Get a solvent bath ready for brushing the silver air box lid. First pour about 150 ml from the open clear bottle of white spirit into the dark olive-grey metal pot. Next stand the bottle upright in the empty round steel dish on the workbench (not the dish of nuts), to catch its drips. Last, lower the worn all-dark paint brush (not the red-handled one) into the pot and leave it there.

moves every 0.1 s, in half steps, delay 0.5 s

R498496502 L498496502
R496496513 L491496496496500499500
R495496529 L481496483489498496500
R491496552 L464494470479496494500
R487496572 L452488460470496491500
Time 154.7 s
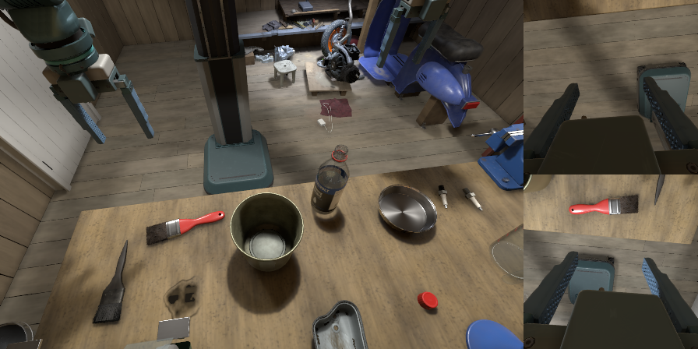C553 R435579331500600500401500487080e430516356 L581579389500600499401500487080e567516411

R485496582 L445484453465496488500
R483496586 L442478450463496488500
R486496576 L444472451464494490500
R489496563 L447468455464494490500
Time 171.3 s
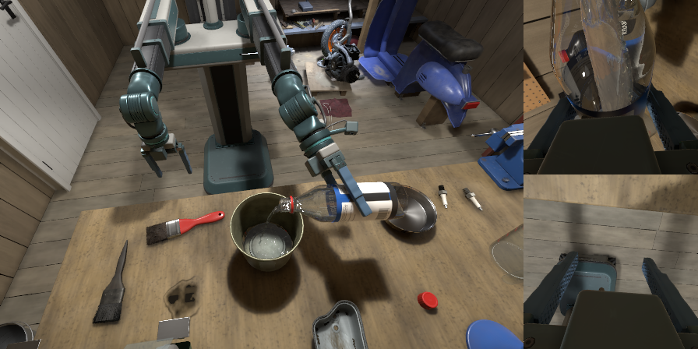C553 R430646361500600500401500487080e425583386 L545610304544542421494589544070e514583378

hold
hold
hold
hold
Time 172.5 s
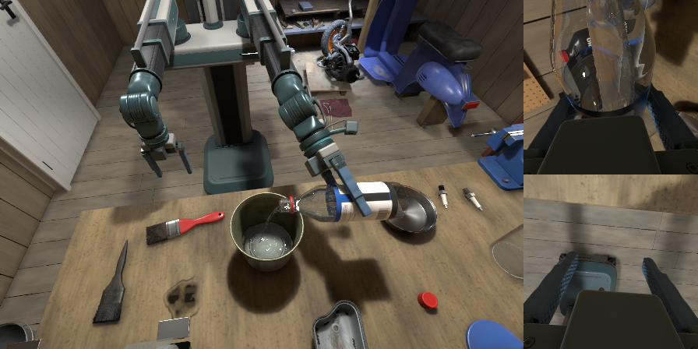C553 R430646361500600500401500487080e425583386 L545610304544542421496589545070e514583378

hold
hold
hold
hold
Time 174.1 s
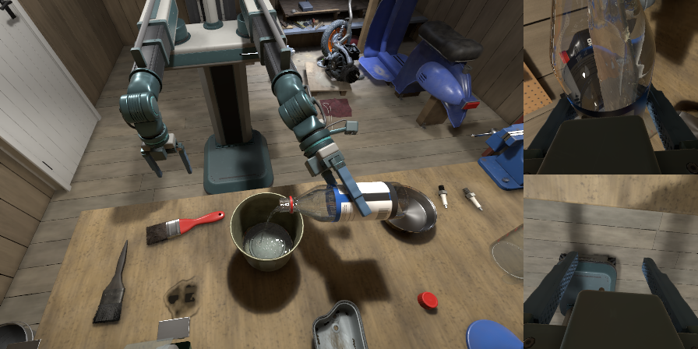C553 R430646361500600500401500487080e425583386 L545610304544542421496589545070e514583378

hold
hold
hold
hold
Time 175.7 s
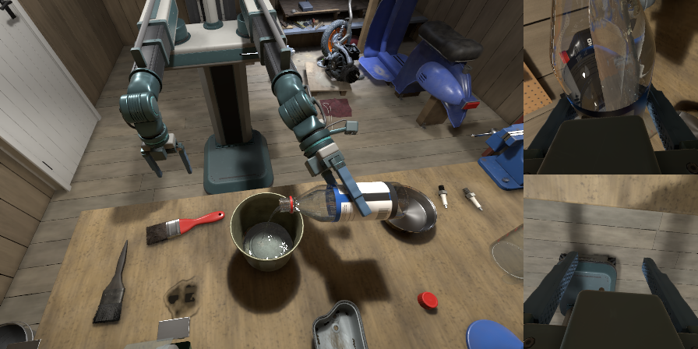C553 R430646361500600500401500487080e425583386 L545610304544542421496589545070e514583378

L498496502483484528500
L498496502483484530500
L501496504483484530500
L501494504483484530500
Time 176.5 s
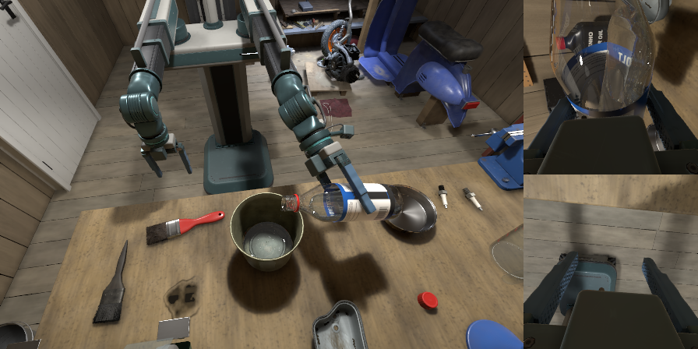C553 R430646361500600500401500487080e425583386 L545610304544542421465589528070e514583378

L525496512483484530500
L537494515483484528500
L548494518483484528500
L559496522483484530500
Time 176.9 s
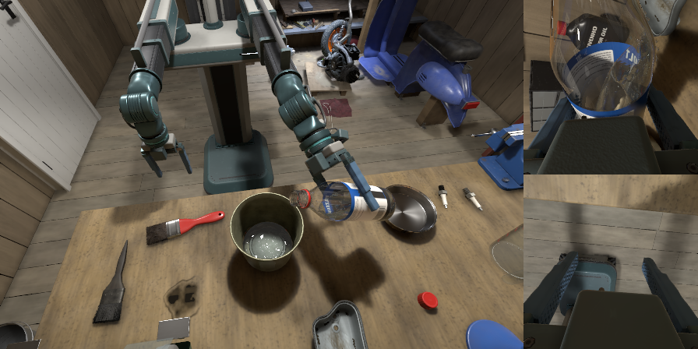C553 R430646361500600500401500487080e425583386 L545610304544542421444582513070e514583378

L568496524483484530500
L573496529483484528500
L577494531483484528500
L579496532483484530500
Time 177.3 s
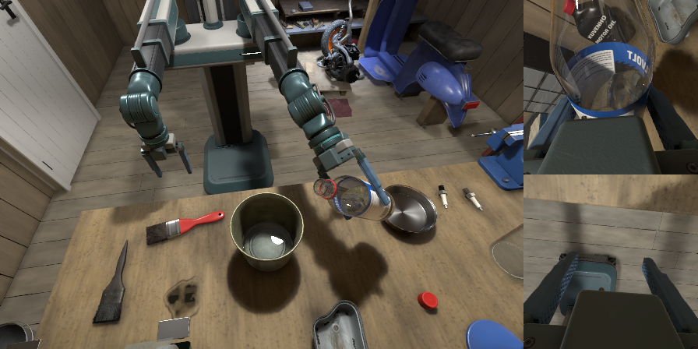C553 R430646361500600500401500487080e425583386 L553610306544542421427568496070e520583381

L581496534483484530500
L580496534483484528500
L576494535483484528500
L571496534483484530500
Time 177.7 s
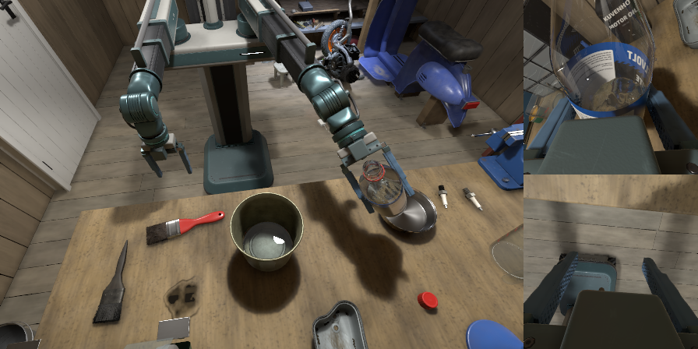C553 R430646361500600500401500487080e425583386 L568610311544542421416550479070e533583385

L565496533483484530500
L552496527486486525500
L536494520489490518500
L523494514492492514500
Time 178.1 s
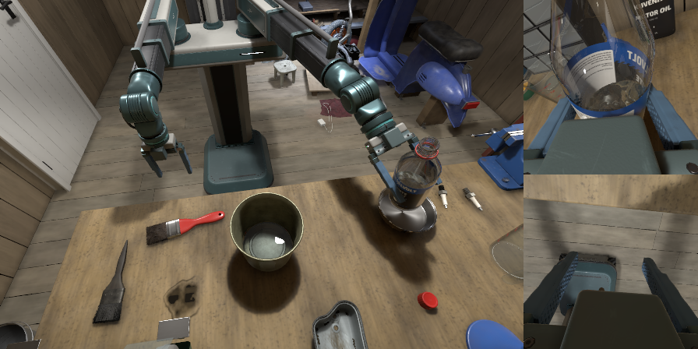C553 R430646361500600500401500487080e425583386 L585610318544542421410527465070e548583391

L514494510494494509500
L507496507
L503496504498500502500
hold
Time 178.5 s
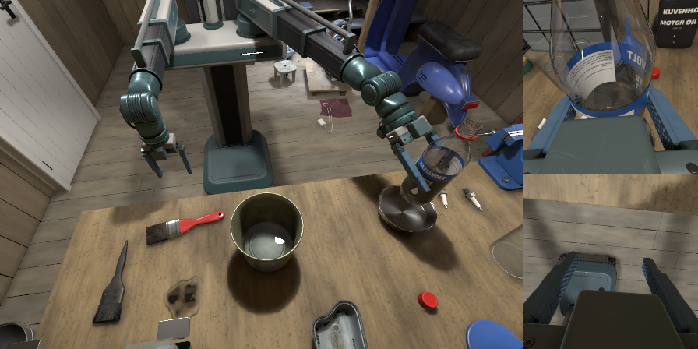C553 R430646361500600500401500487080e425583386 L596610323544543421411506454070e558583395

hold
hold
hold
L496494503
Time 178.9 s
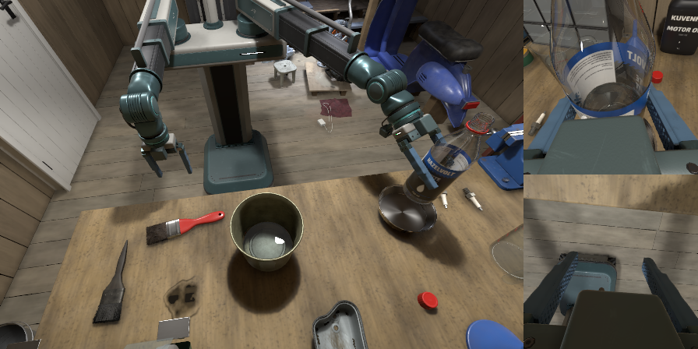C553 R430646361500600500401500487080e425583386 L599610324544543421412501452070e560583396

L494494501
hold
hold
hold
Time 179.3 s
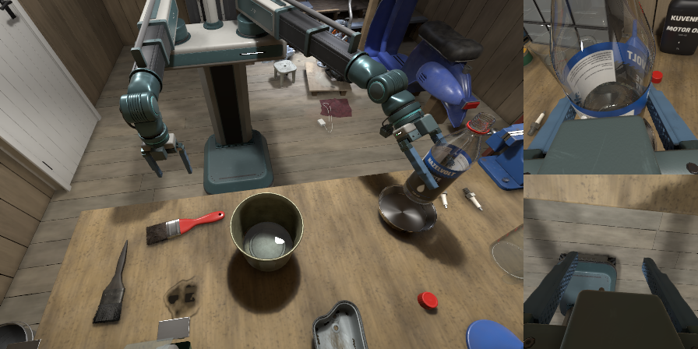C553 R430646361500600500401500487080e425583386 L599610324543543421412500452070e560583396

R498502502 L499498504
R498512502e500516500 L499510504e500516500
R498528502e500532498 L498526502e500532498
R498544500e500542498 L500542502e501542496
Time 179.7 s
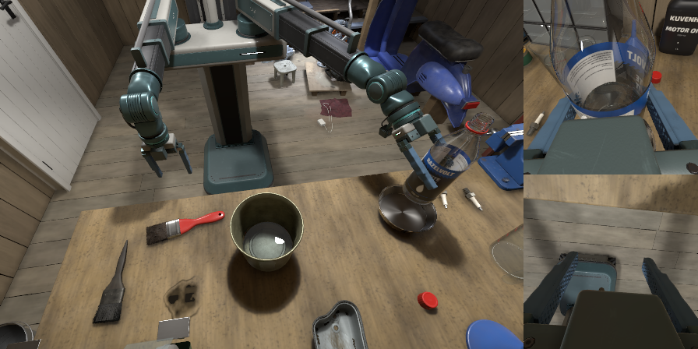C553 R430646361500600500401500487080e425583386 L598610324543542421412500452070e559583396

R498554500e500546498 L498552502e503546495
R498556502e500546500 L498554502e501546496
R498554502e500546500 L498548502e501546496
R500554502e500546500 L498546502e500546498
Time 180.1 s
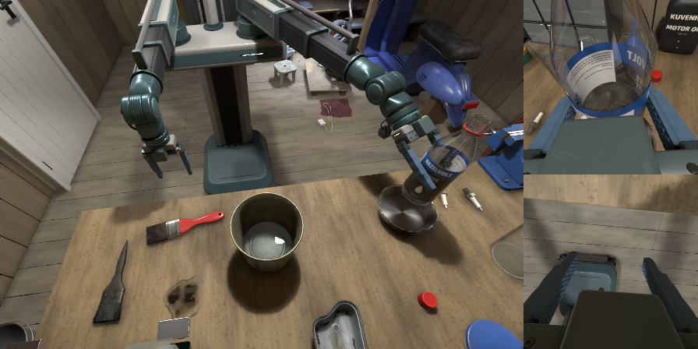C553 R430649361500600500401500487080e425586386 L598613324544542421412500452070e559586396

R500556502e500546500 L498546502e500546498
R498552502e500546500 L498544502e500546498
R498540502e500544500 L498532502e498544502
R498522502e500526498 L498514502e498526502
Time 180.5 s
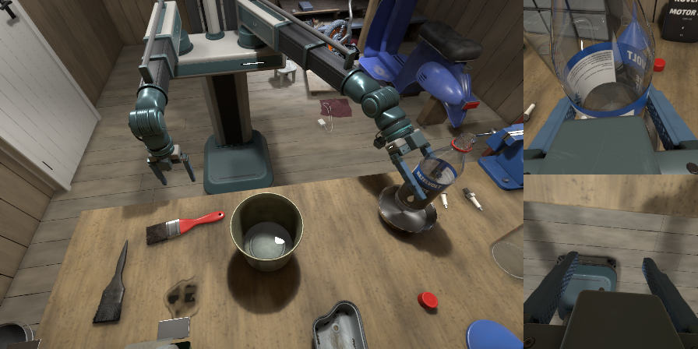C553 R430659361500600500401500487080e425596386 L598624324543544421412500452070e560596396

hold
hold
hold
hold
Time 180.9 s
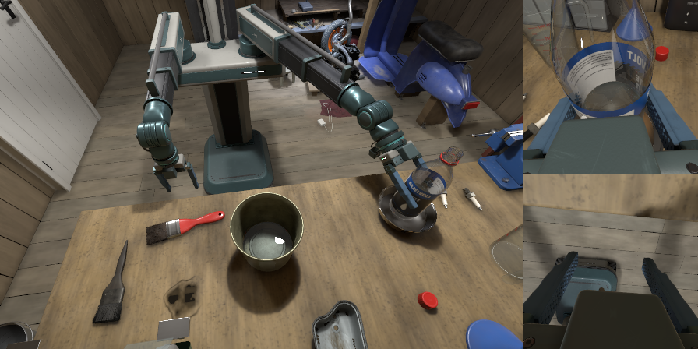C553 R430669361500600500401500487080e425606386 L598633324543543421412500452070e560606396

hold
hold
L498498502500500500510
hold
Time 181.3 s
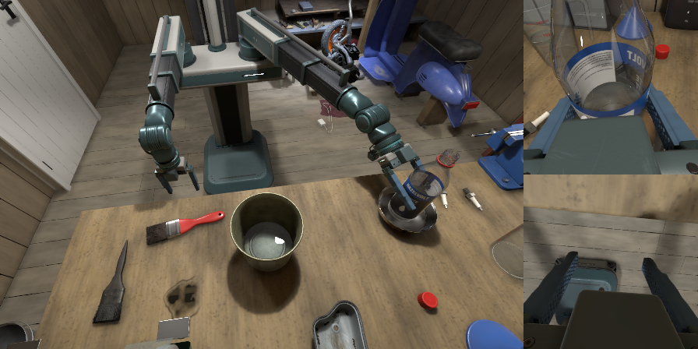C553 R430670361500600500401500487080e425607386 L598634324543542420412500452070e560607396

hold
hold
hold
hold
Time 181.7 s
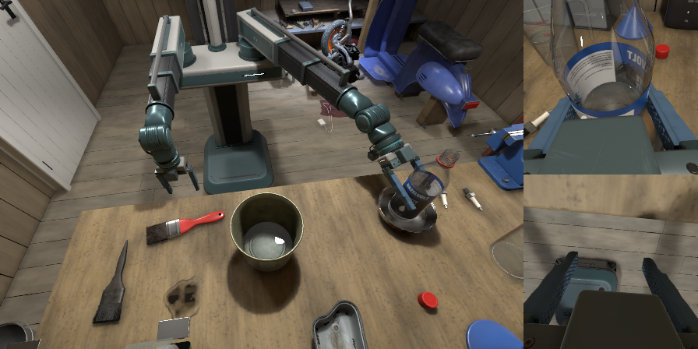C553 R430670361500600500401500487080e425607386 L598634324543542420412500452070e560607396

L497496507
L490496520
L479496540
L467496561
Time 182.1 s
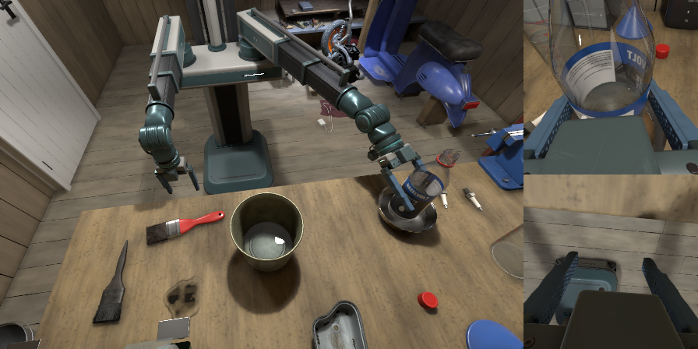C553 R430670361500600500401500487080e425607386 L598634324543542421412500452080e559607396

L462496568
L465496561
L473496544
R500498500 L488496523
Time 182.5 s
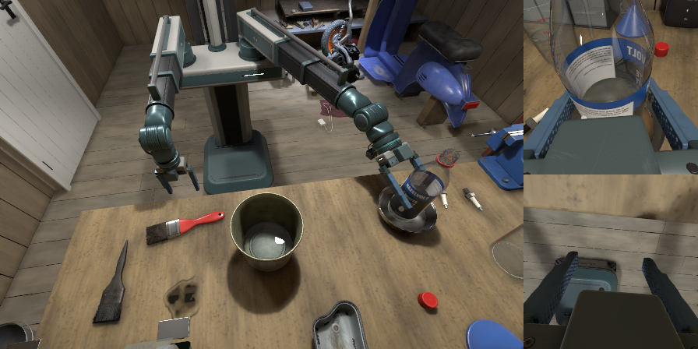C553 R430670361500600500401500487080e425607386 L596634328543542421412500452080e557607400

hold
hold
hold
R498498502
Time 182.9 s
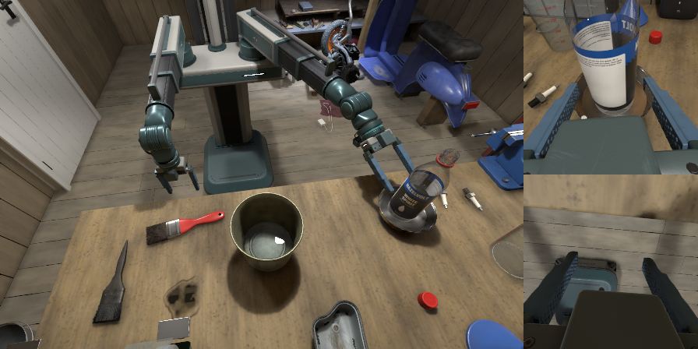C553 R430670361500600500401500487080e425607386 L589634340543542420412500452080e551607412

hold
hold
hold
R498496502 L500494502
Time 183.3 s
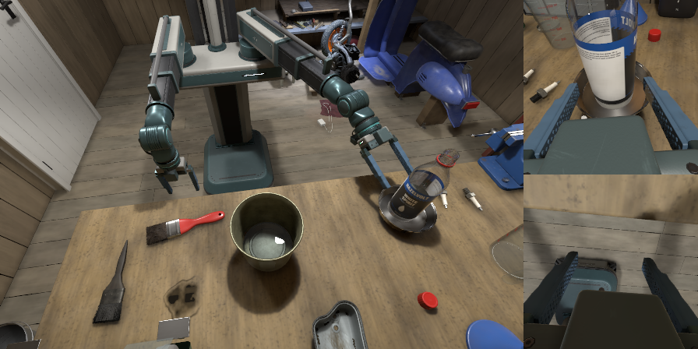C553 R430670361500600500401500487080e425607385 L589634341543542420412500452080e550607413

R498486502e500488500 L500484502e500488500
R500470500e500472500 L498470502e500472500
R500452500e500460498 L498452502e498460500
R500440502e500454500 L498440502e498454502
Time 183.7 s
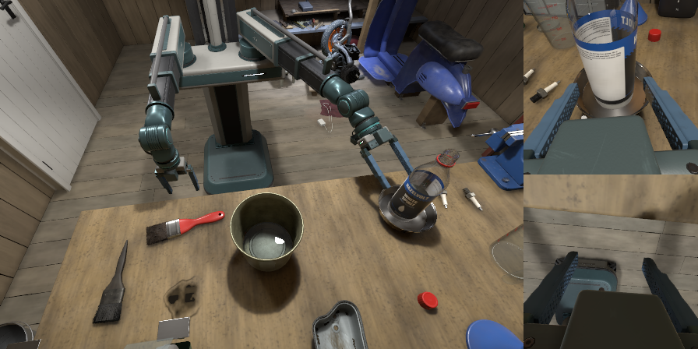C553 R430670361500600500401500487080e425607386 L589634341543542420412500452080e550607413

R498438502e500454500 L498438502e498454502
R498436502e500454500 L498440502e498454502
R498438502e500454500 L500444502e500454500
R500438502e500454500 L500446502e500454498
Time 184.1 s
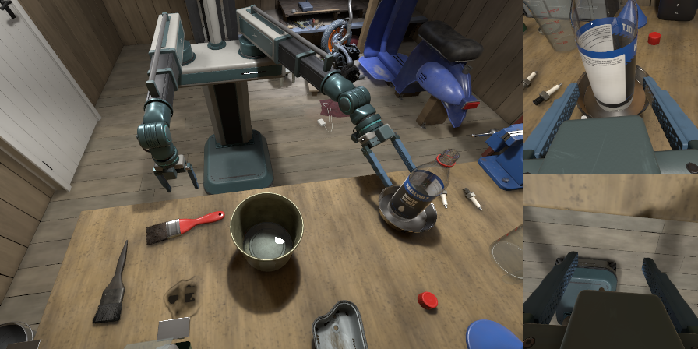C553 R430665361500600500401500487080e425602385 L589629341544542420412500452080e550602413

R500438502e500454500 L498446502e500454498
R500444500e500454498 L498452502e500454498
R498458500e500460500 L498464502e501460496
hold
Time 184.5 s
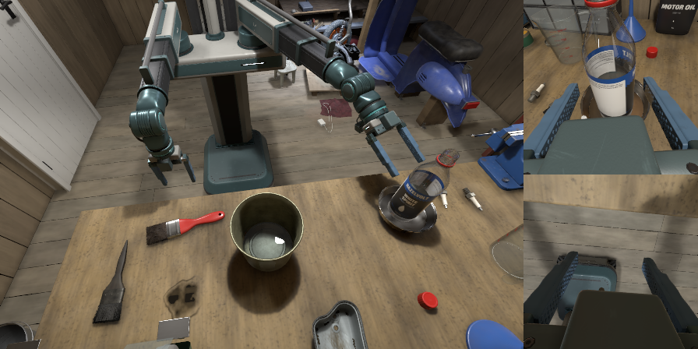C553 R430655361500600500401500487080e425592386 L589618341544541420412500452080e550592413

R498494502
hold
hold
hold
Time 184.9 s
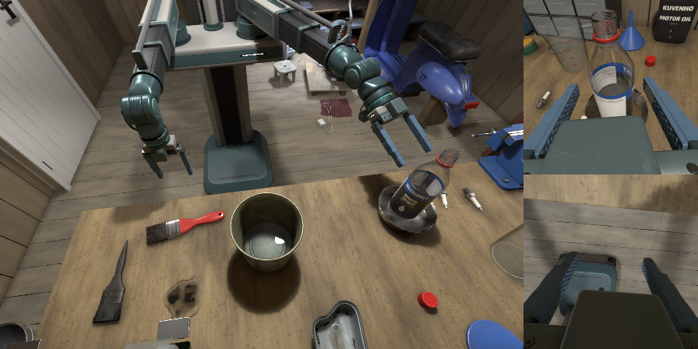C553 R430645361500600500401500487080e425582385 L589609341544542420412500452080e550582413

R492496481496500499500
R484496456489500498500
R475496429486502499500
R469494410481502497500
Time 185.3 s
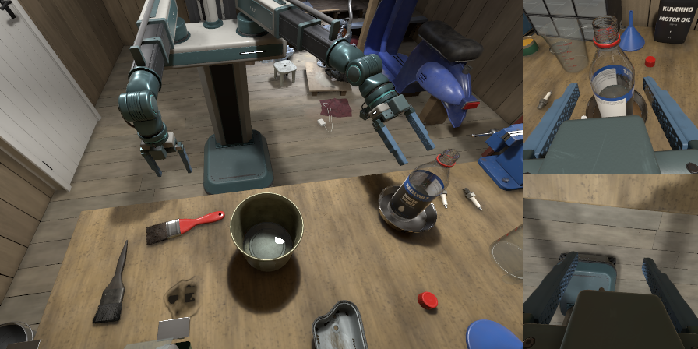C553 R430645361500600500401500487080e425582385 L589609341543542420412500452080e551582413

R465492399479502498500
R463490399477502498500
R463486399477502498500
R463484399477502498466
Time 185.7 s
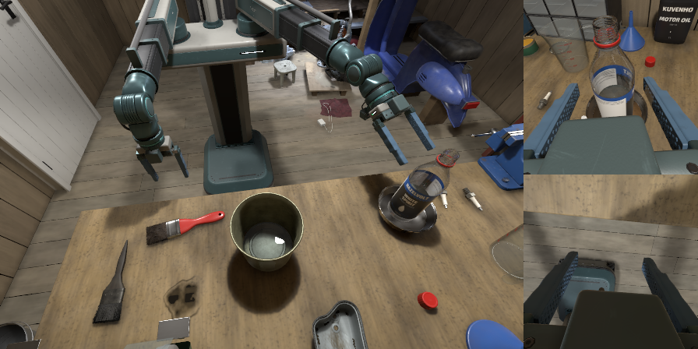C553 R427645353501600494401500488080e423582381 L589609341543542420412500452080e551582413

R463484399477502498500
R461482401479502498500
R461480401479502498500
R462480403479502498500
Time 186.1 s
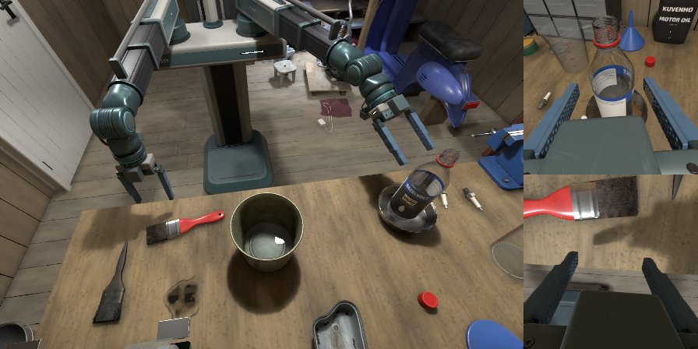C553 R420644331502598479401500489080e416582369 L589609341543542420412500452080e551582413

R471480418481500497500
R476482435486500499500
R481484455490502500500
R486488468492502499500
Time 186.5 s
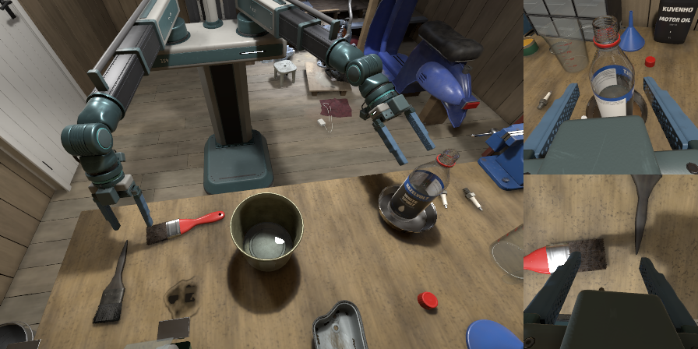C553 R412641310504594465400500490059e408582357 L589609341543542420412500452080e551582413

R493490485
R497494496
hold
hold
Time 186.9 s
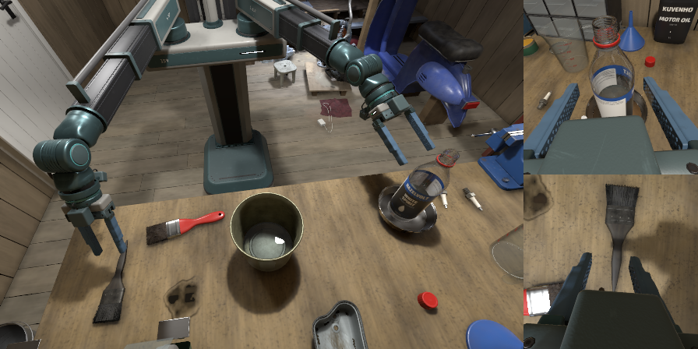C553 R407638295504589455400500491046e403582348 L589609341543542420412500452080e551582413

hold
hold
R498504502e500510498 L500506500e500510498
R498520502e500526498 L500522500e500526498
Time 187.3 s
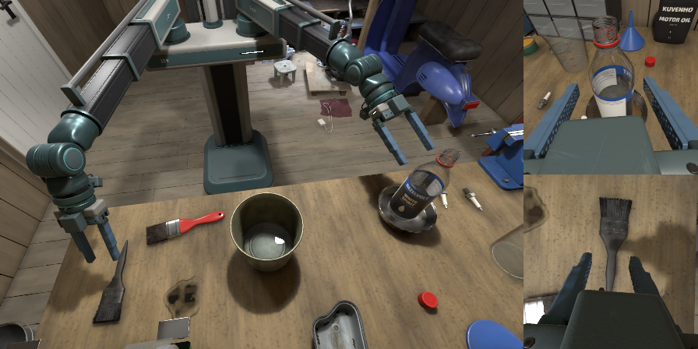C553 R406638293504588453400500491046e403582347 L589609341543542420412500452080e551582413

R500540500e501538496 L498538502e500538498
R500550500e502546491 L498550502e500546498
R500556502e502546489 L498556502e501546496
R498554502e501546494 L500552502e501546496
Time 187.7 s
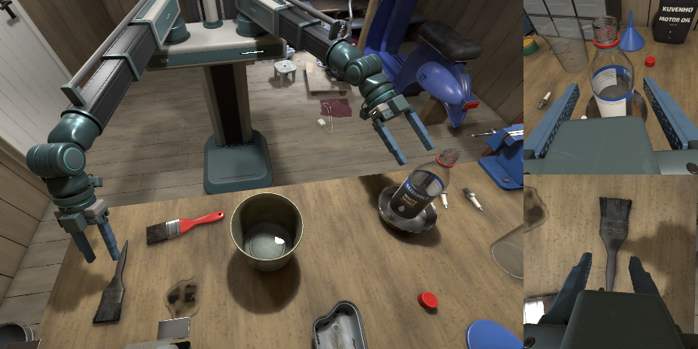C553 R406638293504588453400500491046e403583347 L589609341543542421412500452080e551583413

R498548502e500546498 L500546502e500546498
R498538502e499546506 L500536502e498546502
R500520502e501528506 L498518502e498528502
hold
